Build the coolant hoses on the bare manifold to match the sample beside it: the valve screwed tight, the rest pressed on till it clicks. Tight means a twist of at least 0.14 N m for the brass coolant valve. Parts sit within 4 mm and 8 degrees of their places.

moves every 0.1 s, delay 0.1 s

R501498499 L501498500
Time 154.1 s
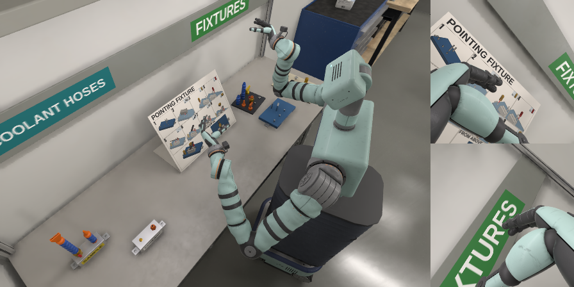C551 R543631521407483533533508594081t513490603i518589604m503590605e587706508 L501677419540490591591496459080t513510603i518411604m503411605e534726319

hold
R502499500 Li501500500
R502499500 Lm501500500
Li502500500m502500500
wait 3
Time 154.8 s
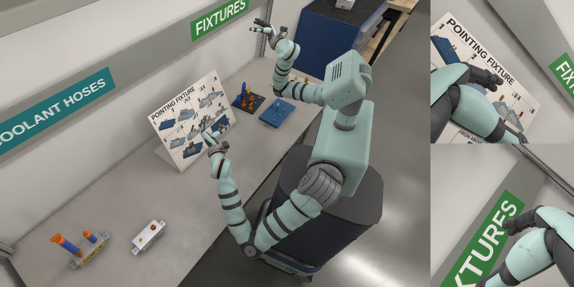C551 R543631521407483533533508594081t513490603i518589604m503590605e587706508 L501677419540491591591496459080t513510603i520411604m505411605e534726319

hold
R502497499 L501498498
R502490499 L499494493500499500500
R501482499 L496489487500498500500
R501475499 L493483480500497500500
R502471499 L490478475500497500500
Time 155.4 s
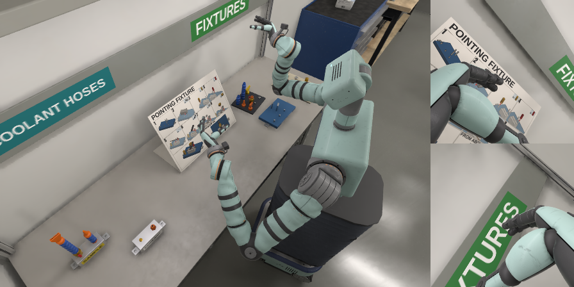C551 R543627521407483534533508594081t513490603i518589604m503590605e585702508 L500675416539491592592496461080t513510603i520411604m505411605e533725317

R502473499 L489477473500497500500
R502479499 L490477474501496500500
R502488499 L492481479501497500500e499490490
R502496500 L495486485500498501500e499494494
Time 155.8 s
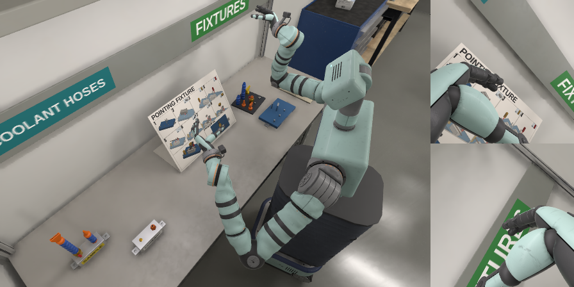C551 R543617521407483534533508594081t513490603i518589604m503590605e581691510 L495666405534490594594495466080t513510603i520411604m505411605e532717308

L498492492
L500496498
hold
hold
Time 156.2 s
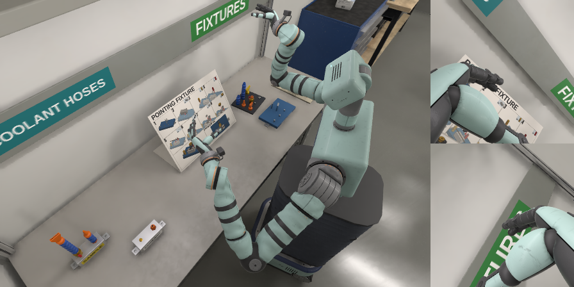C551 R543616521407483534533508594081t513490603i518589604m503590605e581691510 L493662401532491594594496467080t513510603i520411604m505411605e532715306

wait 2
R502498499 L502498500
R503497499 L502497500
L502497500
hold
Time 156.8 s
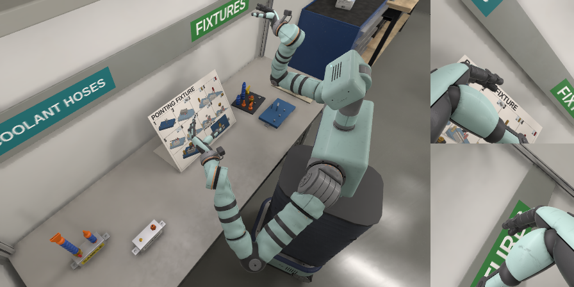C551 R543616521407483533533508594081t513490603i518589604m503590605e581690510 L493662401532491594594496467080t513510603i520411604m505411605e532715306

hold
hold
B499500496
B498501487
B496503477
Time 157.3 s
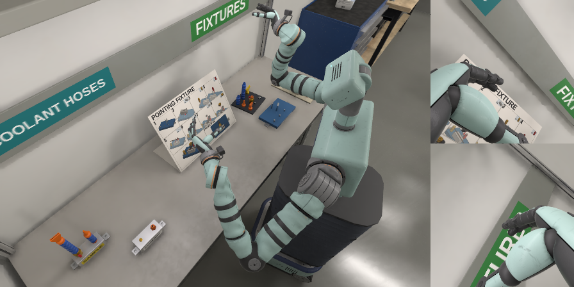C551 R544616522408483534534508594081t513490603i518589604m503590605e582690510 L493662402533491594594496466080t513510603i520411604m505411605e532715306

B494504467
B492505458
B491506450
B489507442
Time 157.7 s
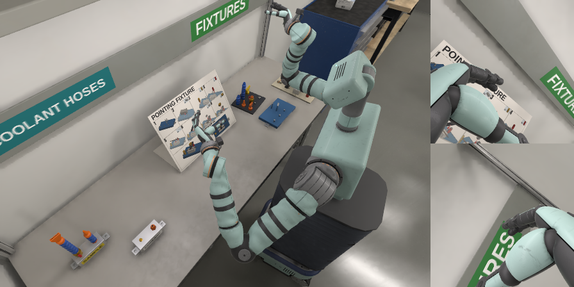C551 R561616526412483545544508590081t513490603i518589604m503590605e595690511 L497662413544491590590496456080t513510603i520411604m505411605e525715313

B488507436
B488508431
B487509426
B486509423
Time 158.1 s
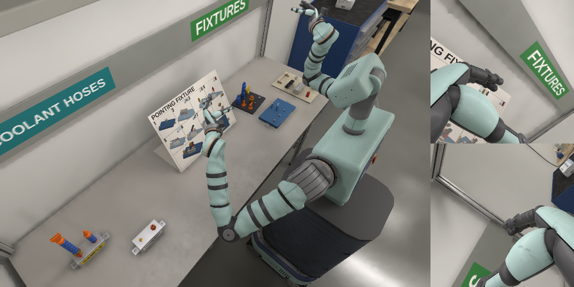C551 R593616531423483561561508579081t513490603i518589604m503590605e621690509 L507662433561491579579496439080t513510603i520411604m505411605e515715328

B486509422
B486510421
B486510422
B486509424
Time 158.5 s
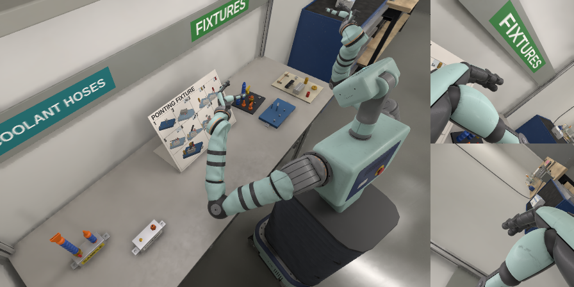C551 R630616527440483578578508562081t513490603i518589604m503590605e652690499 L524662453578491562562496421080t513510603i520411604m505411605e506715349

B487508429
B488508433
B489507438
B490506445
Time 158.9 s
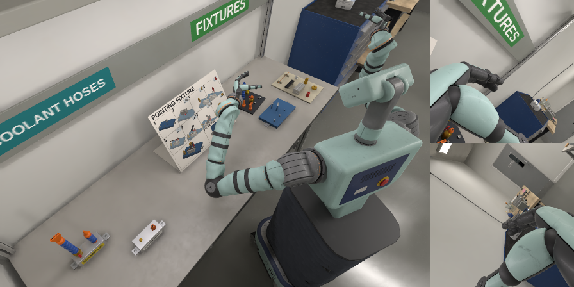C551 R662616517458483589590508543081t513490603i518589604m503590605e678690484 L542662467590491544543496410080t513510603i520411604m505411605e502715370

B491506453
B493505462
B495503471
B496502481
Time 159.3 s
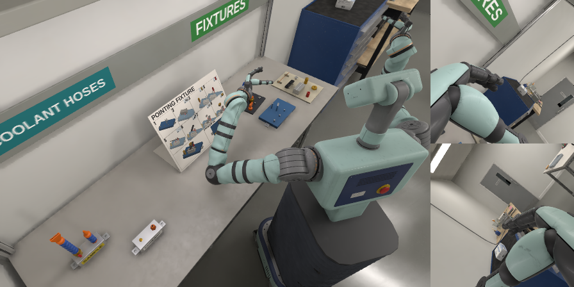C551 R681615506471483594595508531081t513490603i518589604m503590605e694690471 L555662474595491531531496405080t513510603i520411604m505411605e502715385

B498501491
hold
hold
hold
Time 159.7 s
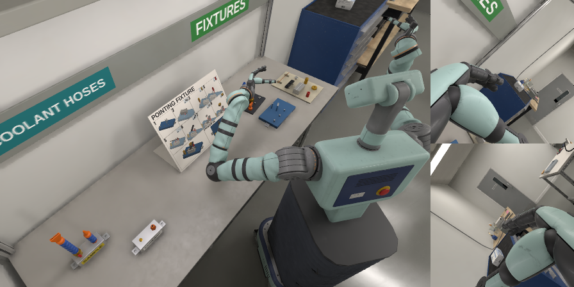C551 R684616504473483595596508528081t513490603i518589604m503590605e697690467 L557662475595491529528496404080t513510603i520411604m505411605e503715388

L502502502500500503500
L508515514499499514500e503497514
L514536532498498532500e506493529
L515555547497497550500e509486542
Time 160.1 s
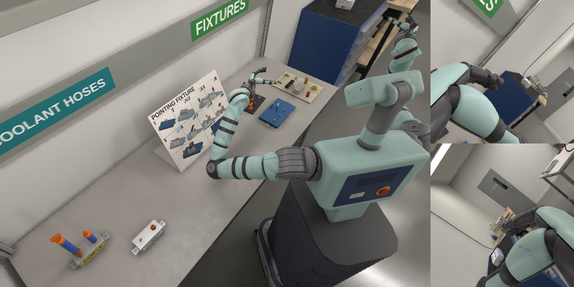C551 R684615504473483595596508528081t513490603i518589604m503590605e697690467 L559668480595506530530500404080t513510603i520411604m505411605e503714390

L509565553496498564500e512478550
L496563550495500572500e514471551
L481548540494500571500e515468546
L473527528494500562500e514470537
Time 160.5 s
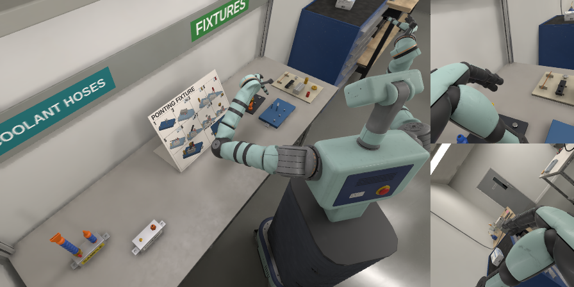C551 R684616505473483595596508528081t513490603i518589604m503590605e697690467 L559698502549583526520519404080t513510603i520411604m505411605e508706410

L476509516495499544500e511477526
L486500506498499523500
L495498501499499509500
hold
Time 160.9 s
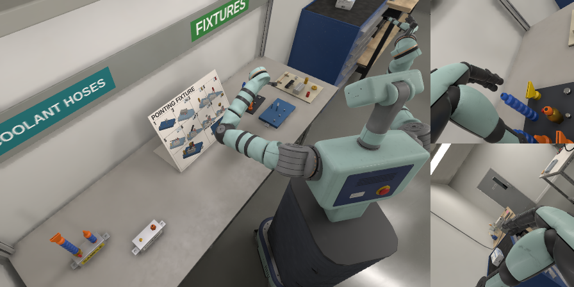C551 R684616504473483595596508528081t513490603i518589604m503590605e697690467 L549704508498598521510521403080t513510603i520411604m505411605e512697421

L500499499500500500500
hold
L502503502499500500500t500495501i500508501m500506500
L503512507497501500500t500489501i500514501m500511500
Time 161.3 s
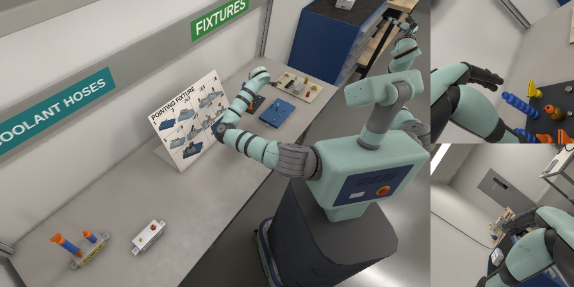C551 R684616504473483595596508528081t513490603i518589604m503590605e697690467 L549704509498598520510520403080t513510603i520412604m505411605e512696421

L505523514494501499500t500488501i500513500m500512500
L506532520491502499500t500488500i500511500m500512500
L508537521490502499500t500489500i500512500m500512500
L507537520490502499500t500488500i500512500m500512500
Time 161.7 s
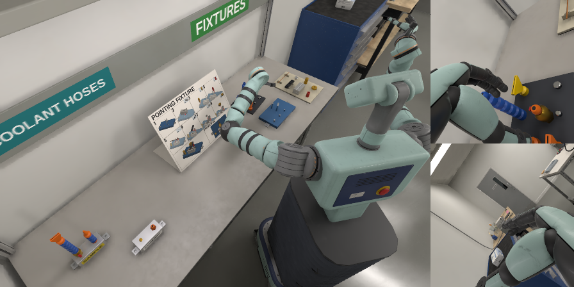C551 R684616504473483595596508528081t513490603i518589604m503590605e697690467 L551716516499600509508509401056t513496605i520428605m505426605e518698426

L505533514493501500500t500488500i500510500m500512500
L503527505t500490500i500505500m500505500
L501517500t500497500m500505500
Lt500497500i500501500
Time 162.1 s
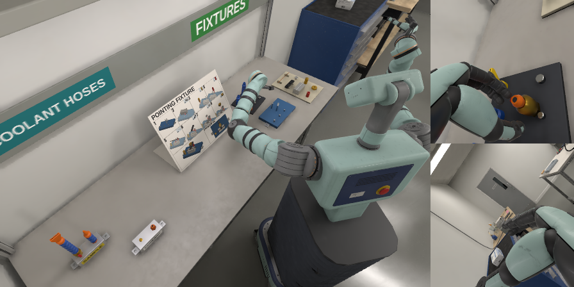C551 R684616505473483595596508528081t513490603i518589604m503590605e697690467 L553730521500600500506500400031t513483605i520440605m505438605e525701430

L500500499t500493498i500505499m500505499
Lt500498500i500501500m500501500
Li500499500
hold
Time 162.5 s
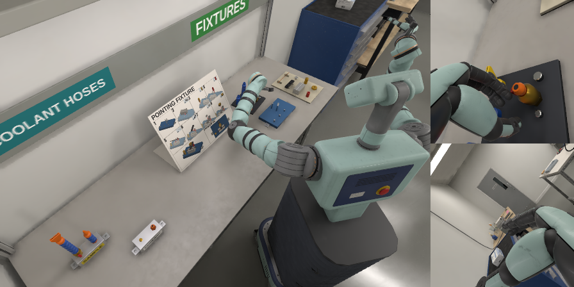C551 R684616504473483595596508528081t513490603i518589604m503590605e697690467 L553731521500600500506500400025t513479604i520442605m505441605e525702430

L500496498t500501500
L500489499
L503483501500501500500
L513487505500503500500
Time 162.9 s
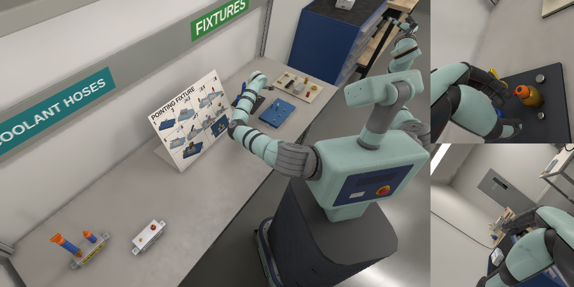C551 R684616504473483595596508528081t513490603i518589604m503590605e697690467 L553729521500600501506501400027t513481604i520440605m505441605e525701430

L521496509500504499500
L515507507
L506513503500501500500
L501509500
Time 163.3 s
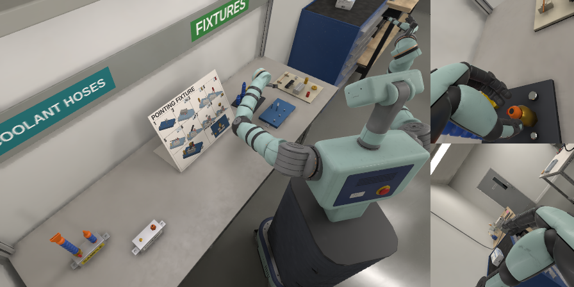C551 R684616505473483595596508528081t513490603i518589604m503590605e697690467 L559729525501600500502500400027t513481604i520440605m505441605e530700434

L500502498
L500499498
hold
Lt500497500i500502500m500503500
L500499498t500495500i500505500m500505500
